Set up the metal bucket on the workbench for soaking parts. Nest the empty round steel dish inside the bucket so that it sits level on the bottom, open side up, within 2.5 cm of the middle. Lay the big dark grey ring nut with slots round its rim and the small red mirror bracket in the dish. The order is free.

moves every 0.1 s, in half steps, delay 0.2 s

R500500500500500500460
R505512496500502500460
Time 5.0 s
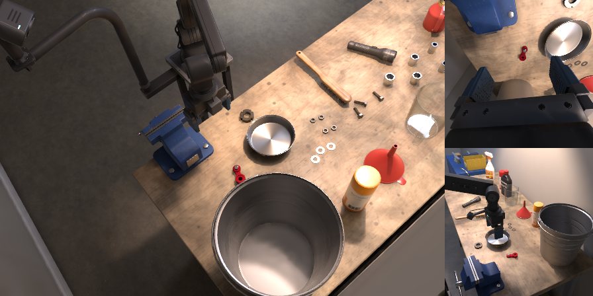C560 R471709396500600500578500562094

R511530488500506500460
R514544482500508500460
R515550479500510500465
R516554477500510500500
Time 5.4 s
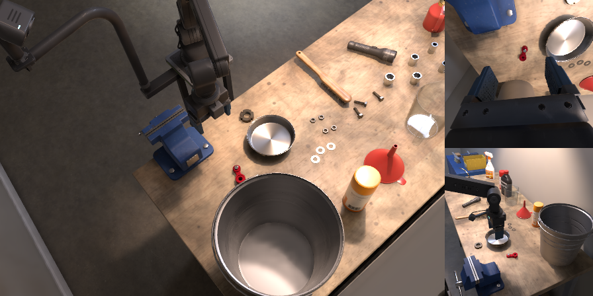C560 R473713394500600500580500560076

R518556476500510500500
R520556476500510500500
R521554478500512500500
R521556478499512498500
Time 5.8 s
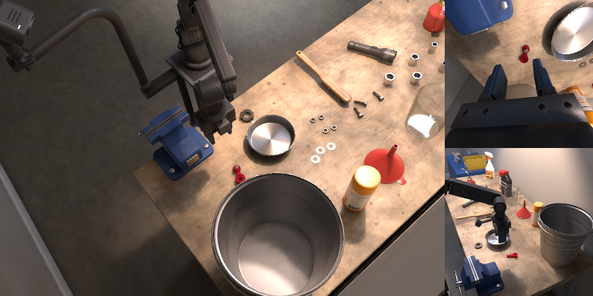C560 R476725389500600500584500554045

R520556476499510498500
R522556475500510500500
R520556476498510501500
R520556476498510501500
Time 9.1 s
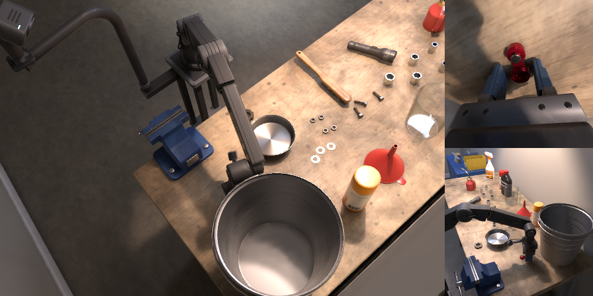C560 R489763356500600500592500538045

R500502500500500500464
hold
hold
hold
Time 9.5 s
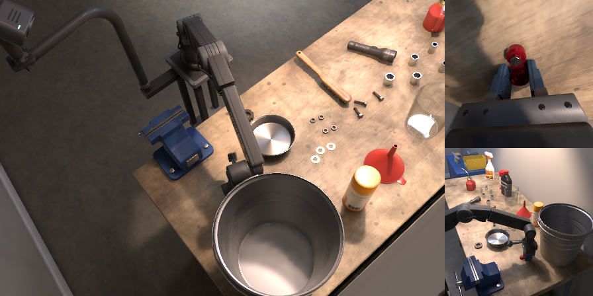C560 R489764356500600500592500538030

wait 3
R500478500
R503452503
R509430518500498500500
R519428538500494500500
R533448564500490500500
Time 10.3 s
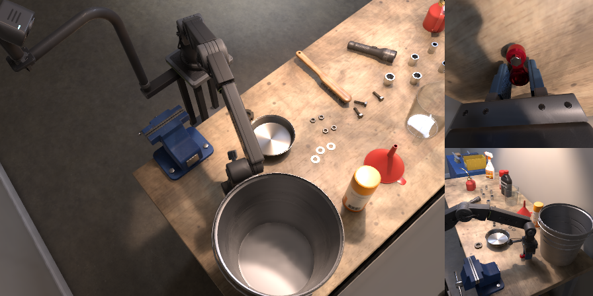C560 R489760356500600500592500538030

R542474584500488500500
R545494593500488500500
R545500593500486500500
R546502591502486499500
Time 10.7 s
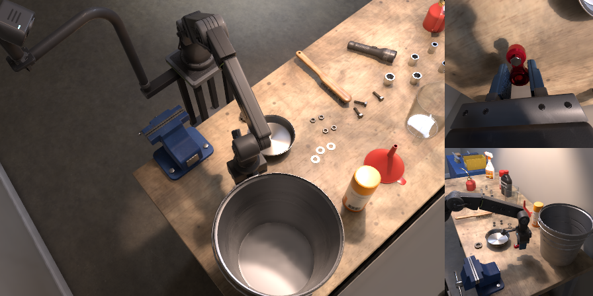C560 R496749368500600500590500544030

R548502590502486499500
R546500591502486499500
R543500592500486500500
R537500585500488500500
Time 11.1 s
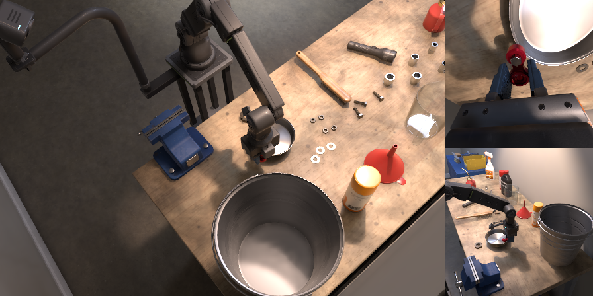C560 R506749388500600500585500553030

R533500574500490500500
R525500553502492499500
R518500534502494499500
R509500516
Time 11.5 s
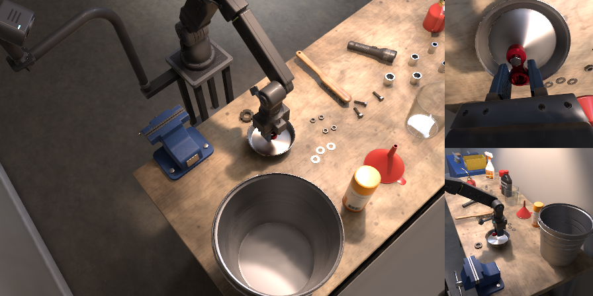C560 R514749405500600499580500560030

hold
R501500502
R500500500
hold
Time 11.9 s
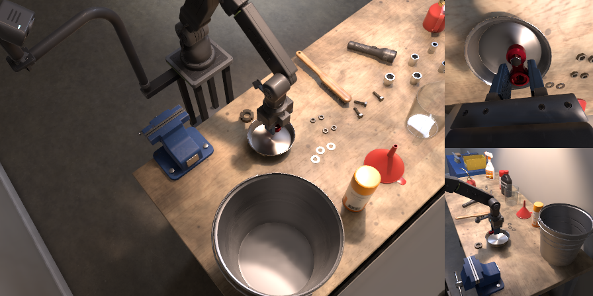C560 R516749410501600500578500562030

R502510499
R504528499
R506540498
R504540499
R504534499
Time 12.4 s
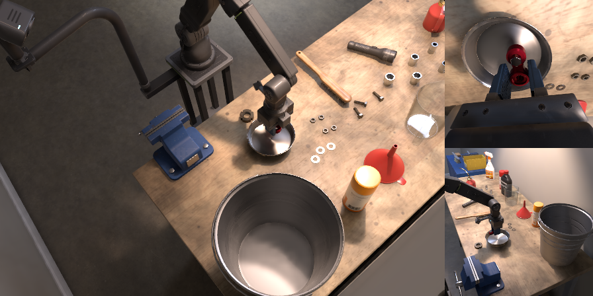C560 R517752410501600500578500562030

R502528499
R501518502500500500515
R500508500500500500508
hold
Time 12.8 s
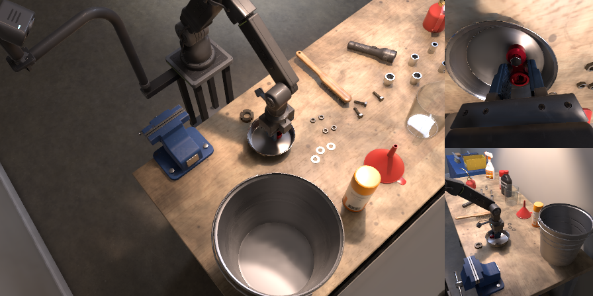C560 R517760410500600500578500562030

hold
hold
hold
hold
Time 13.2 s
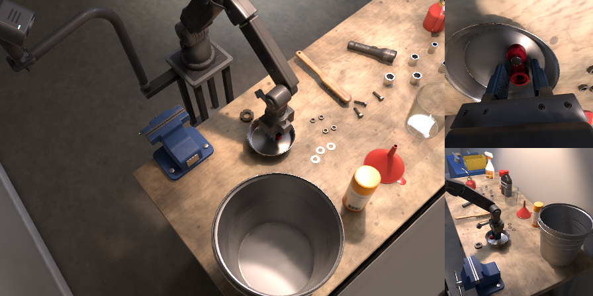C560 R517761410500600500578500562038

hold
R501480502
R499460502
R485442513500504500500
R468440528500510500524
R449458548500518500500
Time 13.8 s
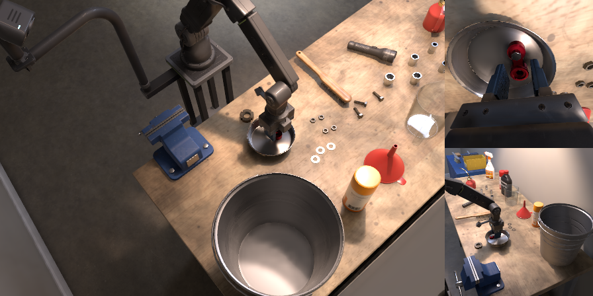C560 R517758410501600500578500562038

R438484561500522500500
R433504565501524502500
R434516560501524502500
R445530547500518500500
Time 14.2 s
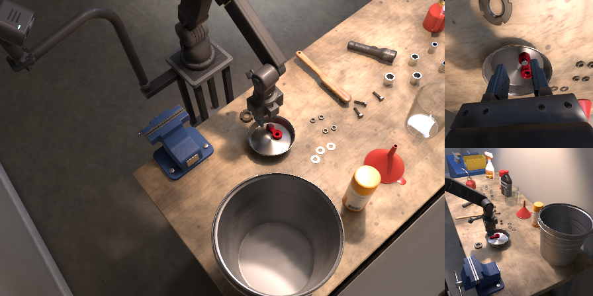C560 R508748419501600500585499553038

R457542533500512500500
R474542518
R488534508
R497518503
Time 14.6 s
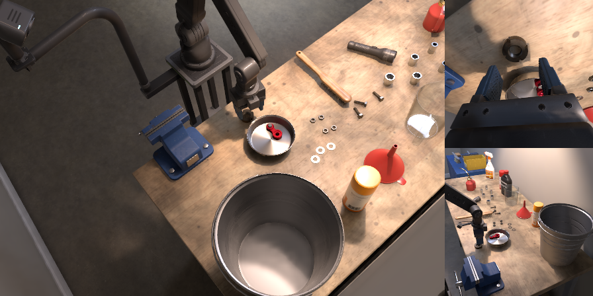C560 R497752429501600499591500542062

R500506500500502500500
R502500499
R500500500500500500500
R500500500
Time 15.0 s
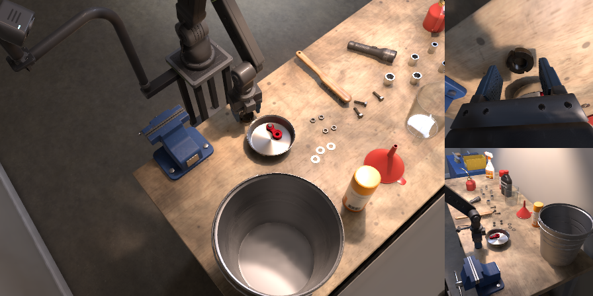C560 R494758430500600500592500540062

hold
R500506500
R501514504
R499522504
R499522504
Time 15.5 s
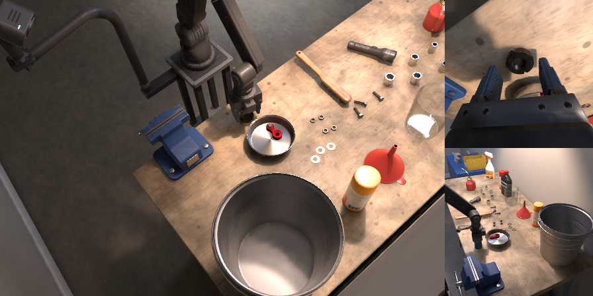C560 R495759430500600500592500540062

R499518502500500500460
R501514502500500500460
R500508500500500500460
hold
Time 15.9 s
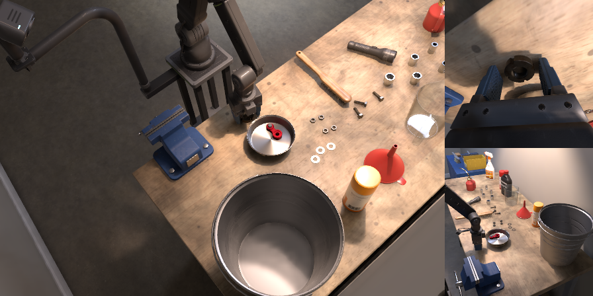C560 R494763431500600500592500540062

R500500500500500500460
R500500500500500500460
R500500500500500500490
R500500500500500500490
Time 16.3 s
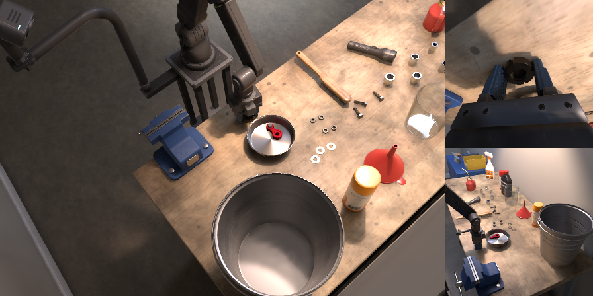C560 R495764431500600500592500540046

R500500500500500500490
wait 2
R502478499
R503454497500502500500
R511436488500512500500
R521432478500522500500
R523450464500530500500
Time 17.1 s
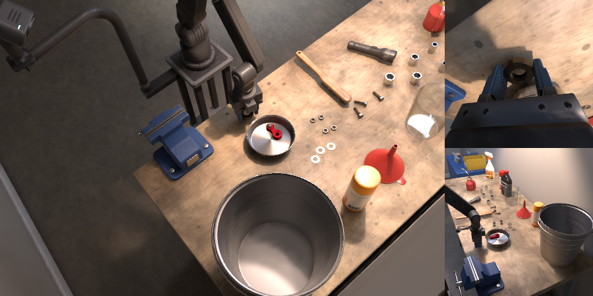C560 R495759431500600500592500540046

R524472454500534500500
R525490447500536500500
R527498447500536500500
R527502447500536500500
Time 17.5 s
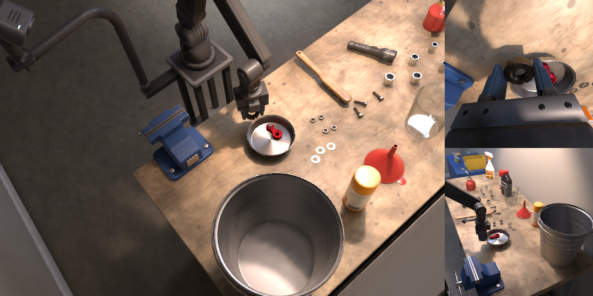C560 R500749423500600500599500517046

R529500448499538498500
R529500448499538498500
R527500447500536500500
R522502452500532500500
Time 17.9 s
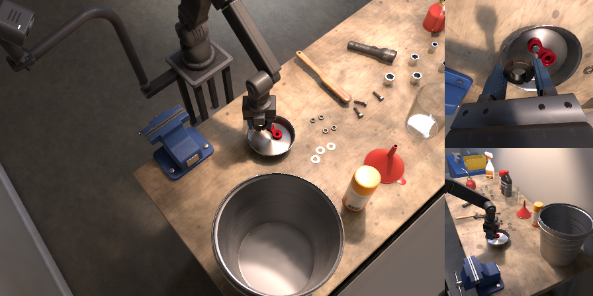C560 R506749411500600500599500490046

R520500461498528501500
R515498473498520501500
R510496483500514500500
R504498491
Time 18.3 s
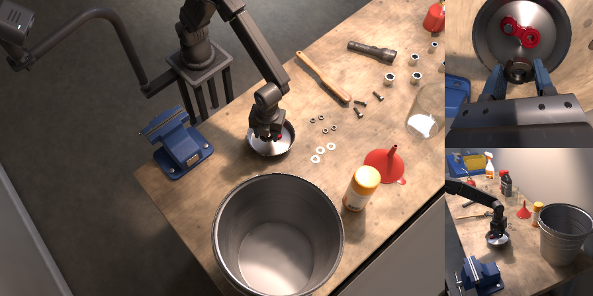C560 R510749402500600500595500467046

hold
hold
hold
R499520502
R495538504
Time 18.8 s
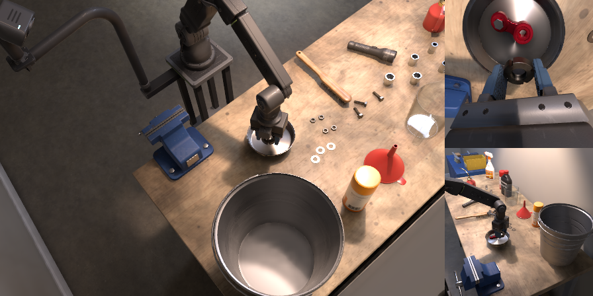C560 R511749400500600500593500463046

R494544502
R498538499
R500532500
R500528500500500500514
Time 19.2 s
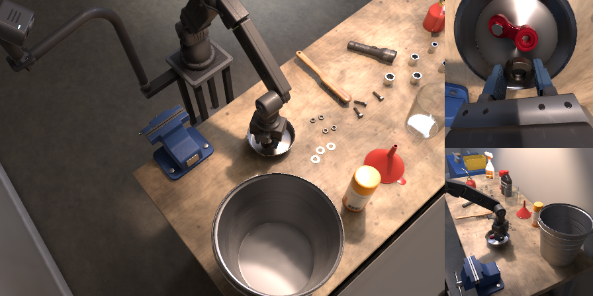C560 R510756401500600500593500463046

R500516500500500500507
hold
hold
hold
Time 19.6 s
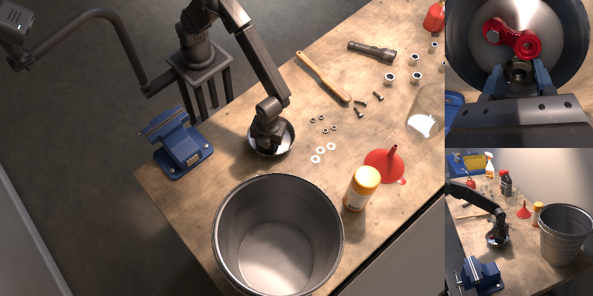C560 R510760401500600500593500463046

hold
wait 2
R501476498
R500448494
R495422483497506497500
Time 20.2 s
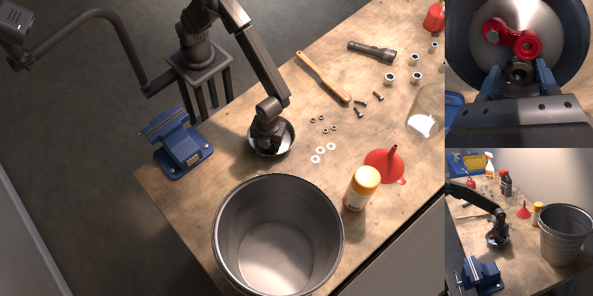C560 R510761401500600500593500463053

R489410468494512493477
R483408449492520492500
R481412435491526490500
R475416428490528486500
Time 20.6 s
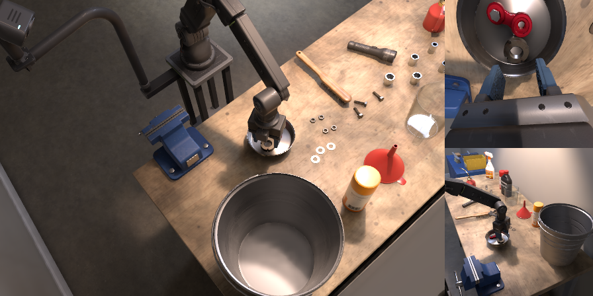C560 R510746397502600498591497460053

R472418425488528487500
R472420423488526487500
R474420422488526487500
R474418424488528487500
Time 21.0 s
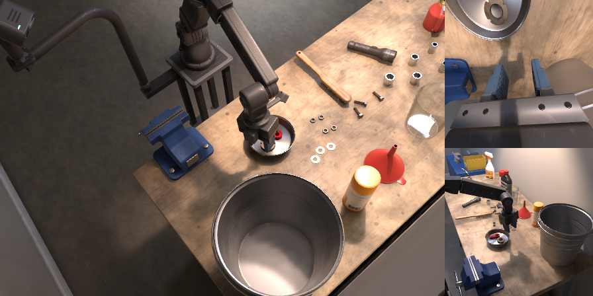C560 R504728382510599489581486443036

R475414426488528489500
R474416424490528488500
R476420422490528486500
R479432427488526487500
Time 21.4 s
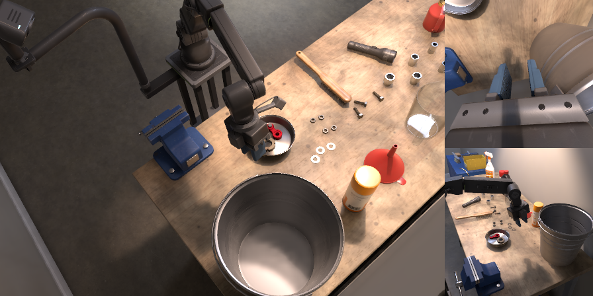C560 R499710366516596479566474430030

R484448436489522491500
R490478451494514493500
R494504464497508497500
R500510479498504499500
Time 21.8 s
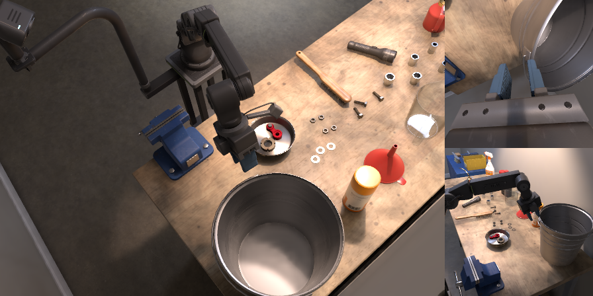C560 R494695351519593468550463422030

hold
hold
R500502500
hold
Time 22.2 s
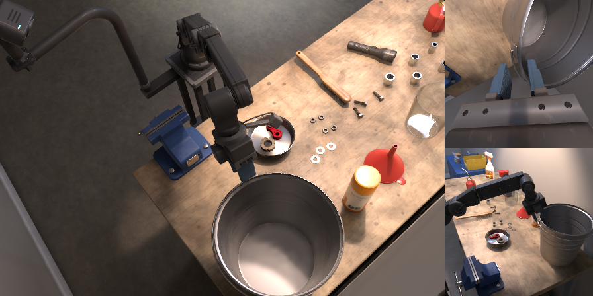C560 R494696346519592466546461420030

hold
R501512496
R502524491
R503528487
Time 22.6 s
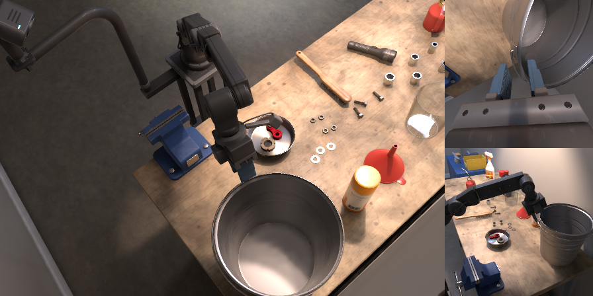C560 R494696346519592466546461420030

R501524487500500500470
R502518491
R501508496
R501504498
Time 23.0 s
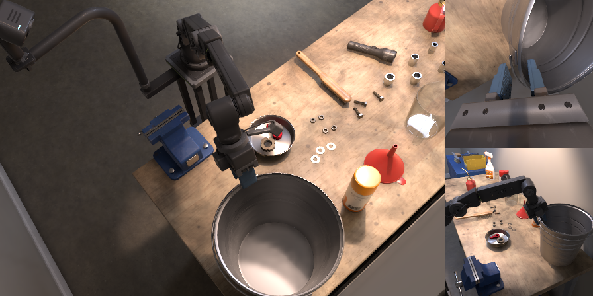C560 R494701344519592466546461420030

hold
hold
hold
hold
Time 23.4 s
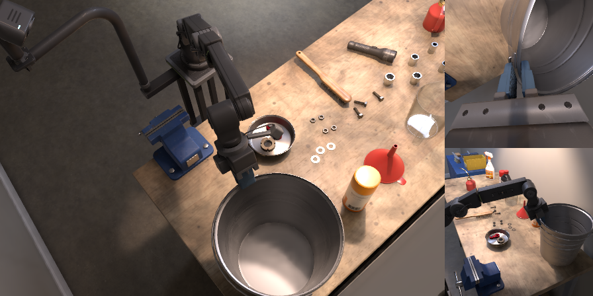C560 R494702343519592466546461420012

R494498510
R488494522
R478492540
R470492554
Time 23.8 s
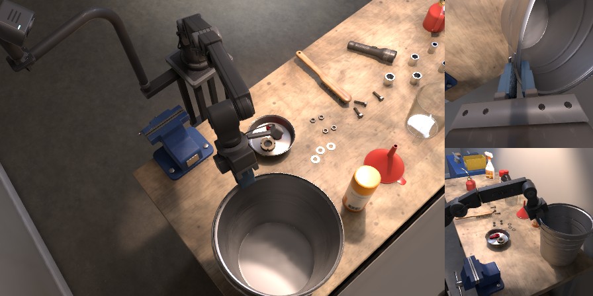C560 R494702344519592466546461420012

R462492565
R460492565
R460492565
R462492563
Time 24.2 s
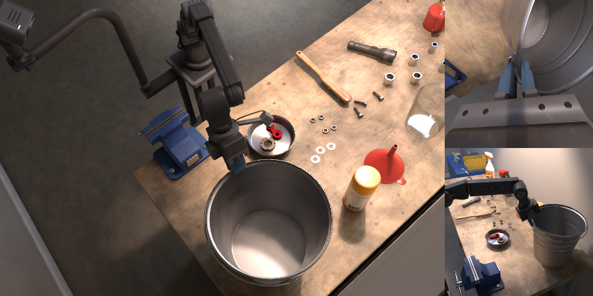C560 R489702352519592467546462420012

R462496565
R464498562
R464498562
R464498564
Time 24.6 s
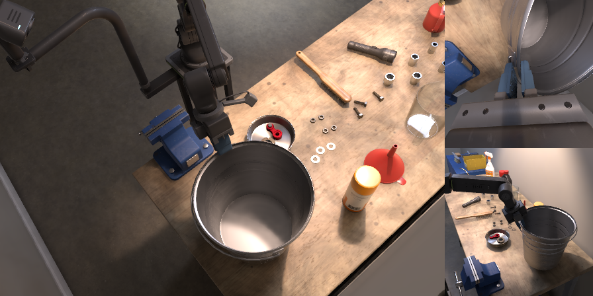C560 R480702368519592466546461420011

R462498563
R461498561
R466498555
R472500547
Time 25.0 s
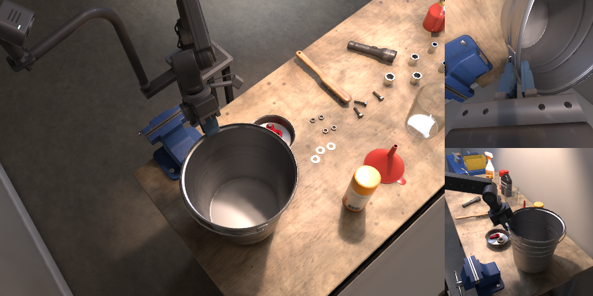C560 R473702381519592466546461420011

R479504535
R486506525499500498519
R494506514
hold
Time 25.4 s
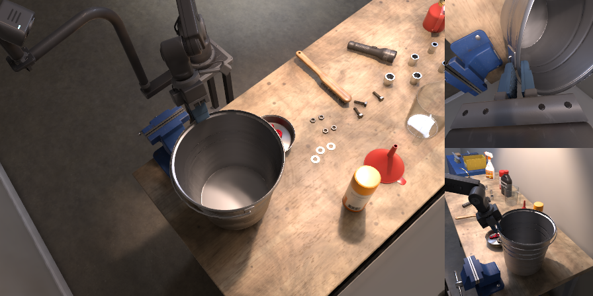C560 R466702391519592466546461420011

hold
hold
hold
hold
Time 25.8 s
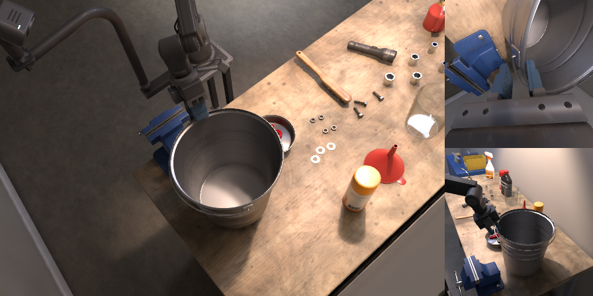C560 R466702393520592466546460421030

hold
R499476502
R500460508500498500503
R510488535501492502500
R519536561502484501500
R523568573502480501500
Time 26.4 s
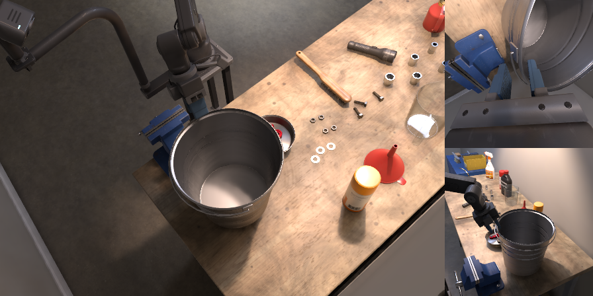C560 R465698393520592466546460421030

R525580572501480502495
R533586565501480502500
R543588556502480501500
R552588544502480501505
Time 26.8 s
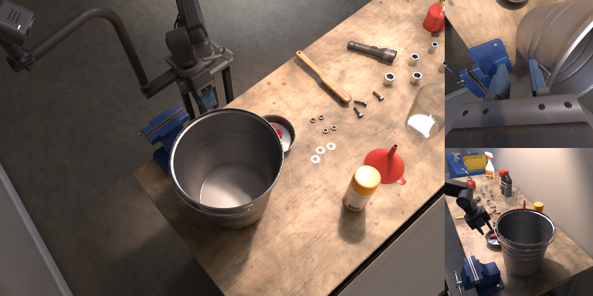C560 R469708405522592469555462426033

R559588533502480501500
R567586523502480501500
R573582515502480499500
R567580508502484499500
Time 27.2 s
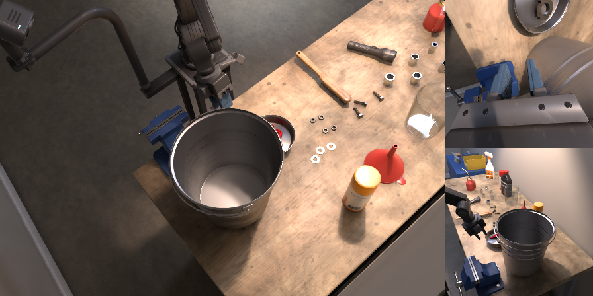C560 R479726416525593473566463434028

R552574502502490499500
R534558497500494500500
R521538494
R509518495
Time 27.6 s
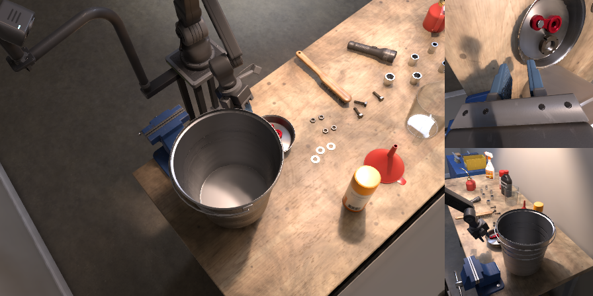C560 R493744419528594478574465443028

R503506497
hold
hold
hold
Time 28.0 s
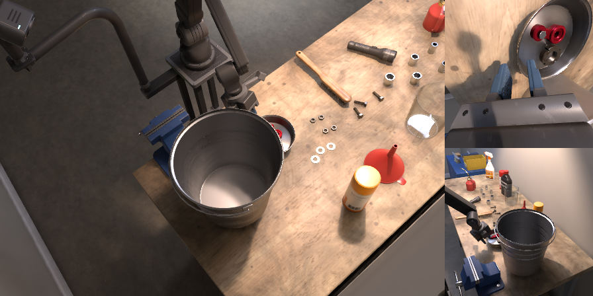C560 R497751418528594478575465444028

R504514499
R508528498
R511536495
R511532495500500500472
R508522498
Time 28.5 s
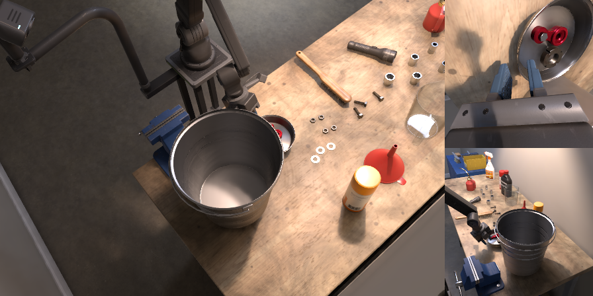C560 R498754418528594478575465444028

R504512499
hold
hold
R500500500
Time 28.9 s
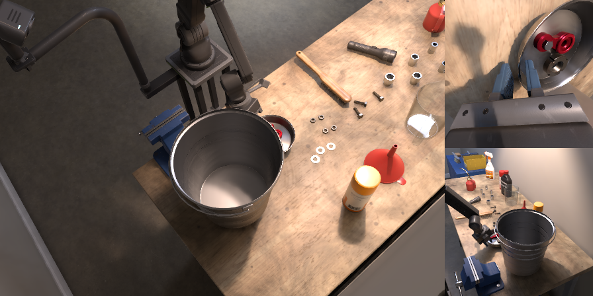C560 R499759417528594478575465444019

hold
hold
R498502501502500499500
hold
